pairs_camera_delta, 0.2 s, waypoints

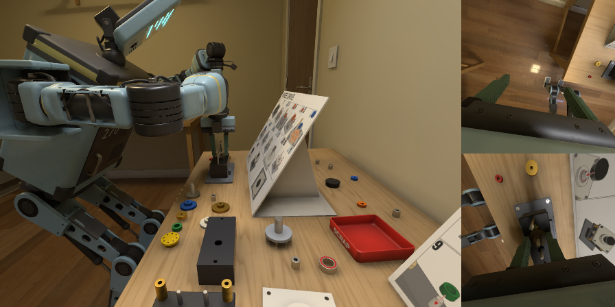R -37 -6 752, 5 95 31, 100 -3 -6, 32. L -61 -294 1087, 5 95 30, -5 31 -95, 110. Base. Camera 297, -5 -95 -30

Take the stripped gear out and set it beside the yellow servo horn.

R: position x=+0 y=+0 z=+0 grip=-6 | base forward=+0 left=+0 turn_left=+0.0
